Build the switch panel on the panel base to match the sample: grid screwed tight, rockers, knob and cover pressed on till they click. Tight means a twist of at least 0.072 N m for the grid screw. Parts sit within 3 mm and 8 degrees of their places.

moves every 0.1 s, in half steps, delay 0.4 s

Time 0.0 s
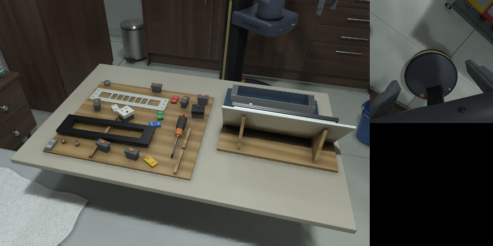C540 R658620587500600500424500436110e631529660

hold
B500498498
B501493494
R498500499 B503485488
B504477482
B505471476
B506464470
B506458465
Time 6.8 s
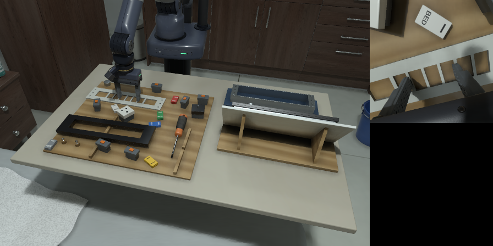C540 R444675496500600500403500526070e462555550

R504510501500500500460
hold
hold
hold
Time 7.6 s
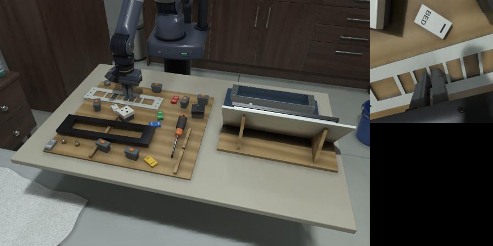C540 R444676496500600500403500526005e462555549

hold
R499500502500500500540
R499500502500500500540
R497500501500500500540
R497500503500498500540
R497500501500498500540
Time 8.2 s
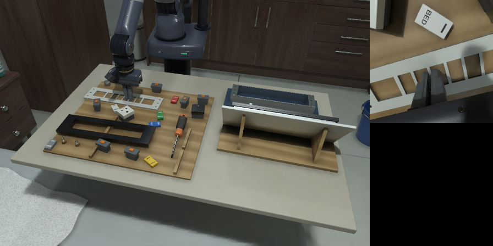C540 R444676496500600500403500526004e462555549

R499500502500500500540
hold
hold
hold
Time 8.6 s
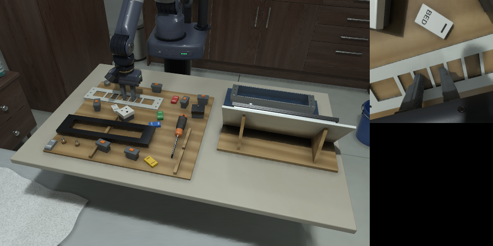C540 R444676496500600500403500525028e462555549

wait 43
R497468501
R497440501
R499436502
R501454503
R500476500
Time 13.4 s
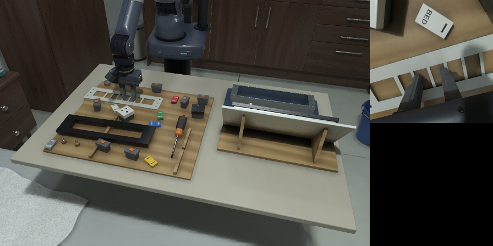C540 R444676496500600501403500525031e462555549

R500492500
hold
hold
hold
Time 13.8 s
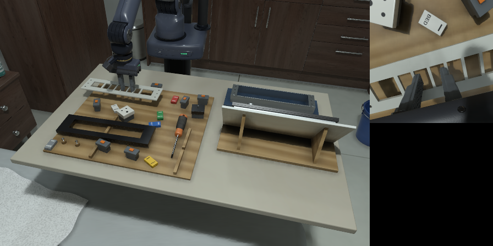C540 R444664496500600500403500525031e464550555

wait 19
R502464512
R505430521
R508404529
R507400531500500500500
R505418526
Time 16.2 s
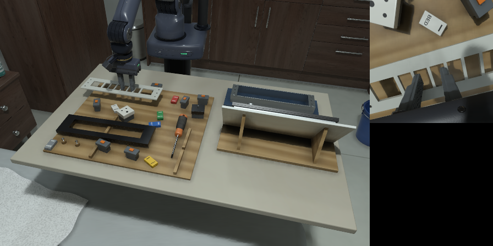C540 R444664496500600501403500525031e464549555

R503446519
R503474510
hold
hold
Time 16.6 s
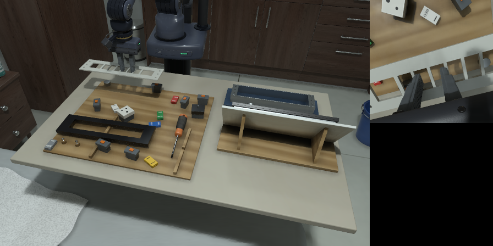C540 R446644501500600500403500525031e467540567

hold
R502498501
R515498500
R531500497
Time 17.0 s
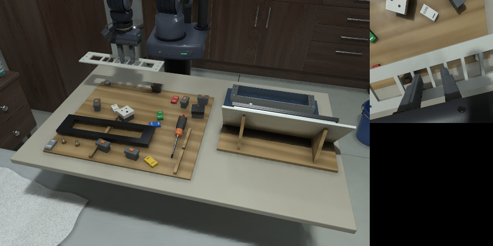C540 R446639503500600500403500525031e469537571

R551500497
R569500495
R593502494
R613502491
R620502490
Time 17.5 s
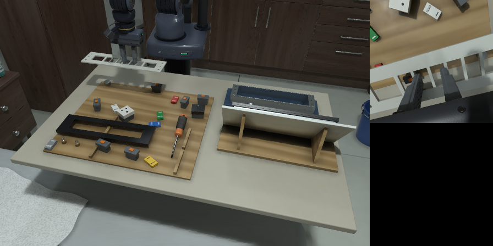C540 R449639503500600500403500525031e470537571

R622502490
R622502490
R622502490
R622502490
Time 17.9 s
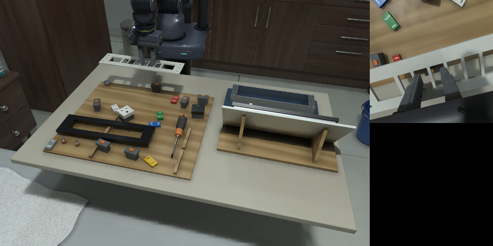C540 R469640501500600500403500525031e477536571

R625502489
R620502490
R620504490
R620504490
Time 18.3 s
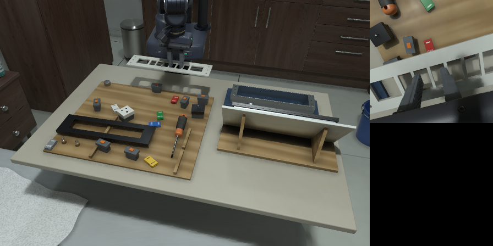C540 R495641498499600500403499525031e487537569

R622502490
R620502492
R622502490
R620502490
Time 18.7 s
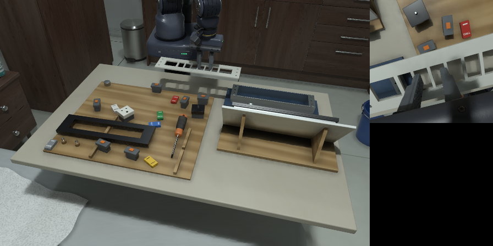C540 R522642496499600500403499525031e499541565

R620502490
R620502490
R620502490
R618506491
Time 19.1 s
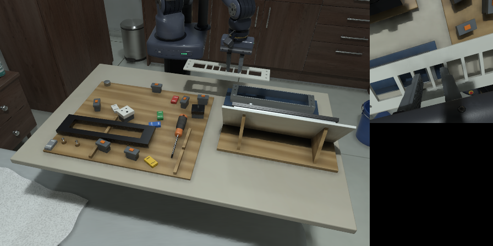C540 R548642493499600500403499525031e512549560

R609512492
R577522496
R544530498
R516518498
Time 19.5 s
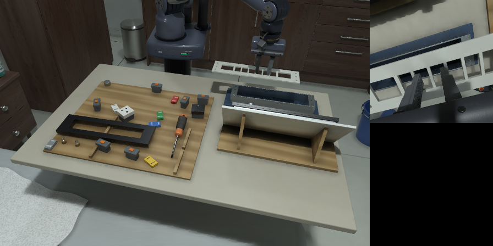C540 R575643491499600500403499525031e526562556

R502504501
hold
hold
hold
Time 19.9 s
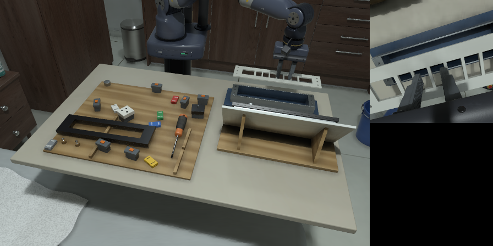C540 R592648489499600500403499525031e537578552

hold
hold
R497498501
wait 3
R496520500
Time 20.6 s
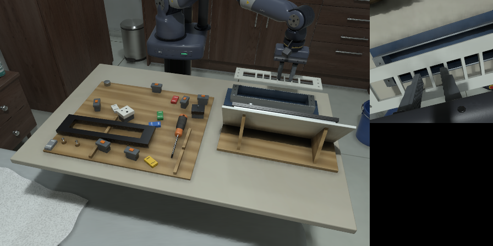C540 R593649489500600500403500525031e538578552

R494546498
R493560497
R494556498
R494546500
R496532500501500498500
R497522501
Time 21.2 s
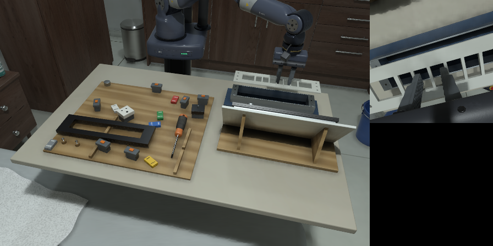C540 R592654489500600500403500525031e538580551

R497518501
hold
R497502501500500500500
hold
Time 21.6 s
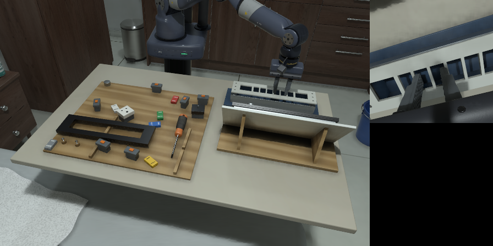C540 R591665488500600501403500525031e538584549

hold
R499500502
R499498502500500500490
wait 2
R497496503
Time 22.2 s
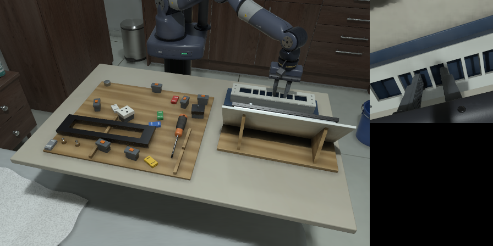C540 R592666488500600501403500525031e539585549

hold
hold
hold
R497464501
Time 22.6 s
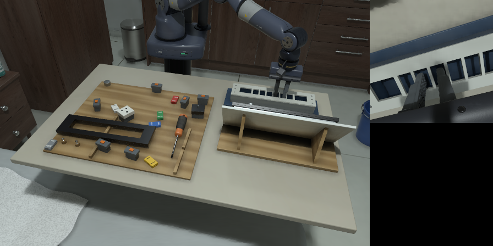C540 R592666488500600501403500525021e539585549

R492432499497502501500
R465416490495502502500
R431426483492502503500
R404452475491504505500
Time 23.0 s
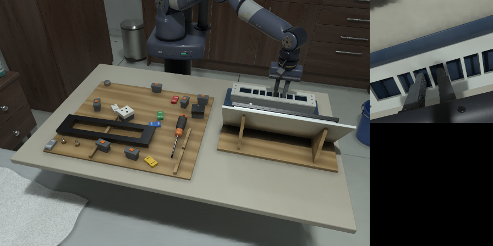C540 R591666488500600501403500525021e539584549

R389482471491504505500
R383498469492504503500
R381498470492504503500
R383500471492502503500
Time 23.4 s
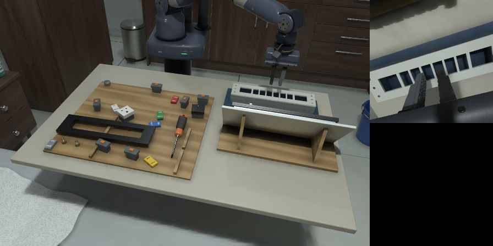C540 R581650485498600496404499527021e533573552

R383500471492502503500
R383498471492502503500
R381498470491504505500
R381500470491504505500
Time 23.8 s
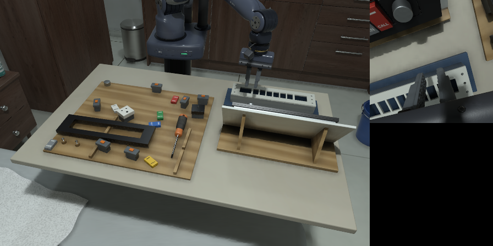C540 R557650478495599491405498530021e521562552

R383500471492502503500
R383498471490502503500
R384498471490504503500
R383500471492504503500
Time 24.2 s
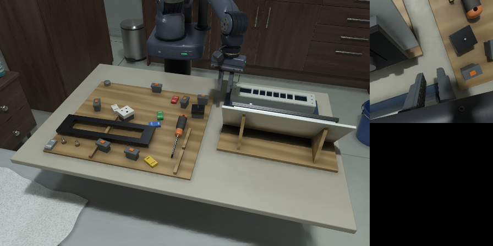C540 R531650472493599485405498532021e509556551

R381498470492504503500
R380500472491504505500
R381498470491502505500
R383500471492502503500
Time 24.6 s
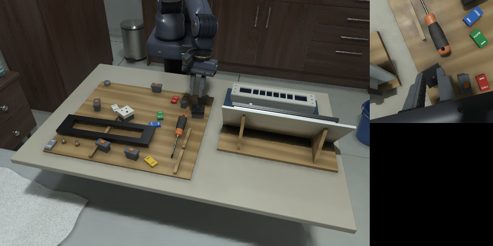C540 R506650465490597479406498534021e498553550

R383500471490504503500
R383498471490504503500
R383498471492502503500
R384498471492502503500
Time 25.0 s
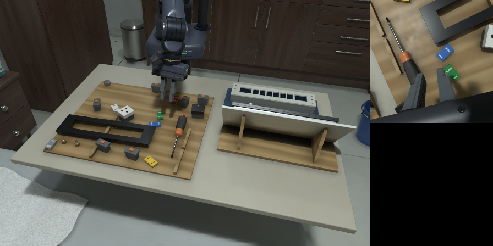C540 R481650458487596474407497536021e487554548

R383500471490504503500
R384498471490504503500
R384500471490502503500
R383500471490502504500
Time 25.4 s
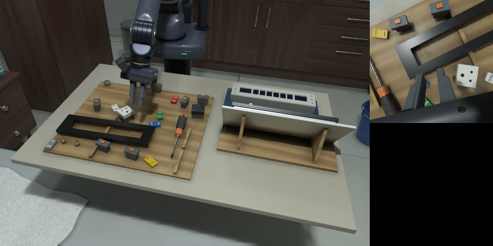C540 R455651451485594469408498538021e476557545

R384500471491504505500
R384500471492504503500
R388506473490502503500
R404526477490502503500
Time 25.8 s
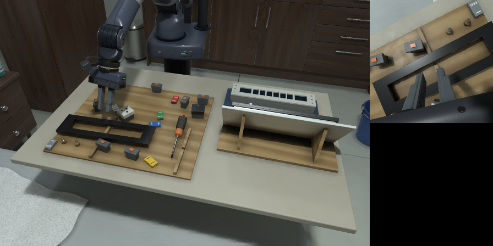C540 R430651444483591463408499540021e464564541

R429544483
R462550492
R484542496
R498524499
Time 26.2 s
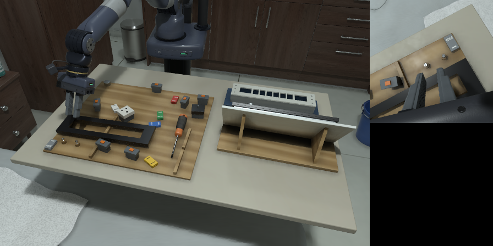C540 R406652438480588458409500542021e452576538

R499506502497502501500
hold
hold
R502498501
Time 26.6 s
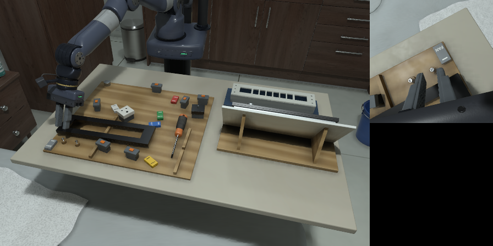C540 R398662436480588457410500543021e446588535

hold
R504498501
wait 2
R501498503
hold
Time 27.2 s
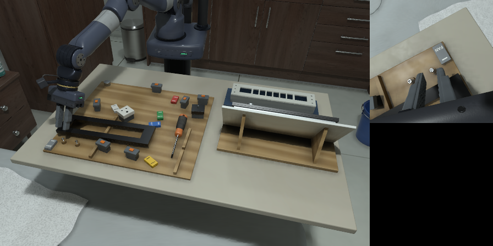C540 R398662436479587456410500543021e446588535

hold
R496520490503498499500
R491540479
R491550479503500499500
R492536482
R496520490
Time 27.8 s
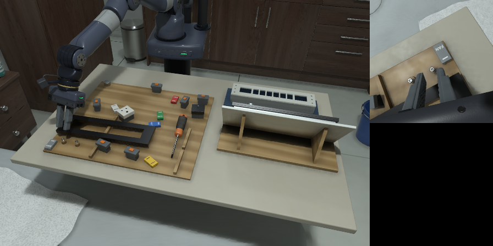C540 R399663436479587456410500543021e446587535

hold
hold
R501500503500500500479
hold
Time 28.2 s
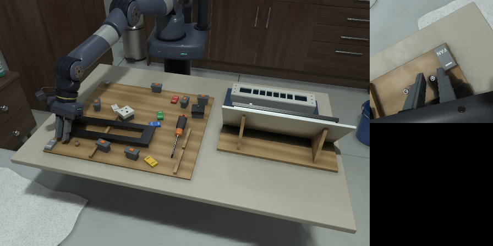C540 R397671431480588458410500543021e444604531

hold
hold
hold
hold
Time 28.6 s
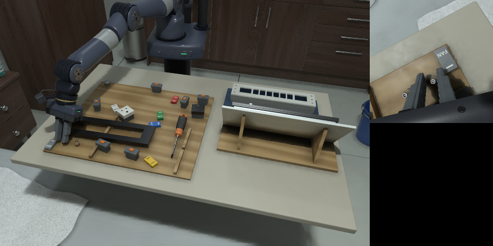C540 R397672431480588458410500543016e444606531

hold
hold
R499498504
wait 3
R501464503500498500500
R505430504504492501500
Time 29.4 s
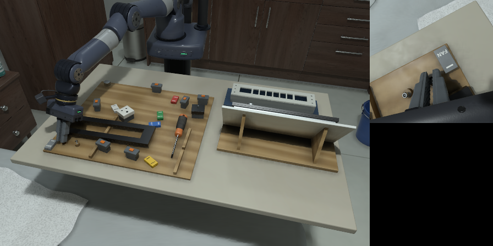C540 R396672431480588458410500543008e444606531

R520402514513474505500
R543402528523452507500
R571424537527442508500
R597456543525440508500
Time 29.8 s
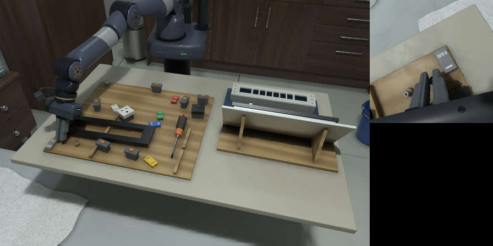C540 R396668431480588457409500542008e444604531

R612482549522444504500
R617494553521448502500
R618502555519448501500
R618502555517448500500
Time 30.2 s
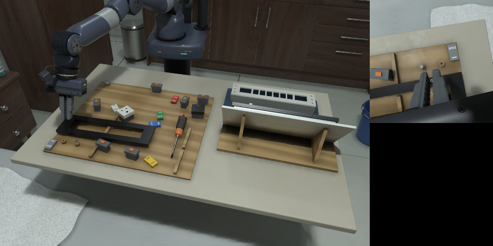C540 R408651437489593466401490507008e447591533

R615502557516448498500
R618502555515448495500
R618502555513448494500
R616500555511448494500
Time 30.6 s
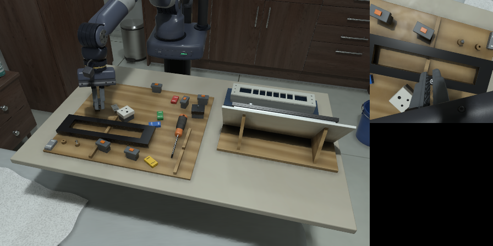C540 R436650449499598478408490462008e460569539

R616500555511448494500
R618502555510448491500
R616502555509448488500
R614500554507448488500
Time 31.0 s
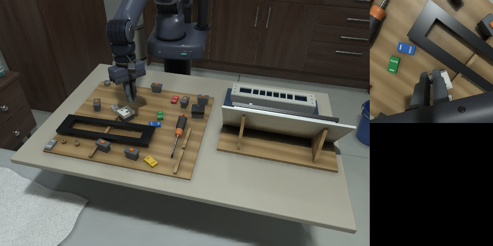C540 R458650459507599488426497433008e468561542

R616500555505448487500
R616500555503450486500
R616500555502450484500
R616498555501450481500
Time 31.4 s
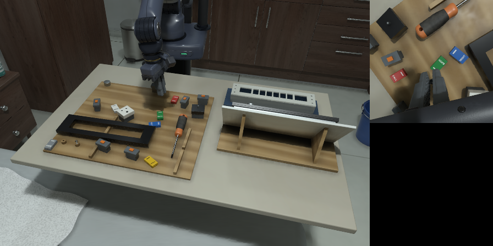C540 R483651471516599499457506410008e477556546

R615498557501450481500
R613500556499450480500
R616500555498450478500
R611500551498454478500
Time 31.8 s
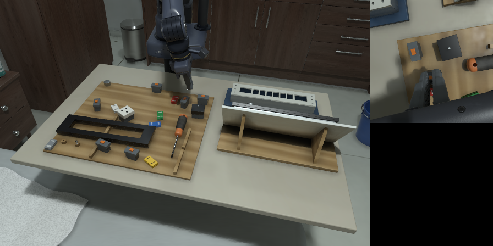C540 R508651482525596509495511401008e487552549

R603510550498456478500
R588522544495460479500
R554534528497476486500
R523538513
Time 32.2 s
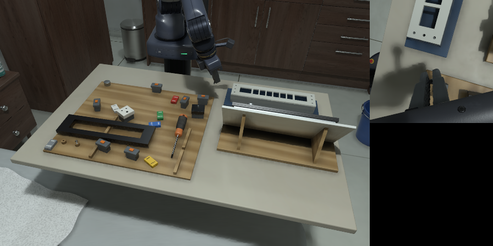C540 R533651494534592520533508406008e496552551

R505526504
hold
hold
hold
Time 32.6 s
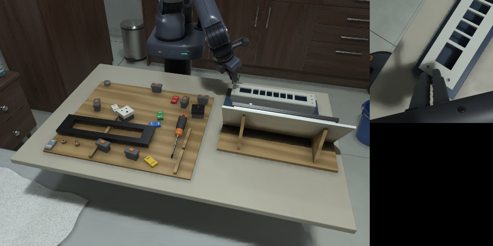C540 R549658501539588527555501417008e505556549

hold
hold
R496498500
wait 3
R509504499
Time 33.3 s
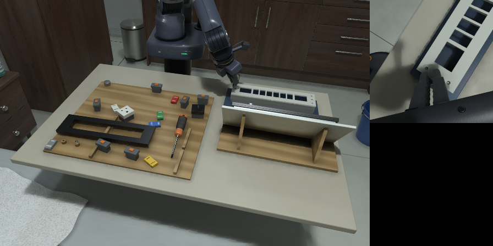C540 R549659501539588526555501416008e505556549

R518510498
R514514501
R504512501498500499500
R499506502
hold
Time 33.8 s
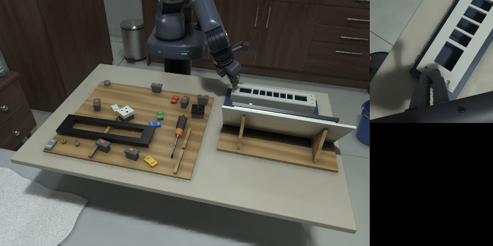C540 R551660500539588526555501416008e506558548

hold
R497504501
R497508501
hold
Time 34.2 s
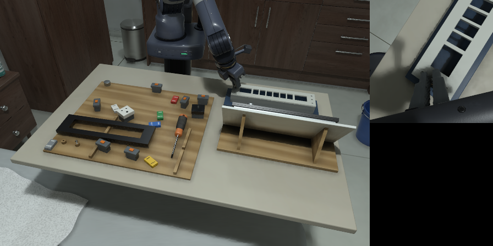C540 R552662500539588526555500416008e507559548

hold
R499500502
R499496502
R499494502
R499496504
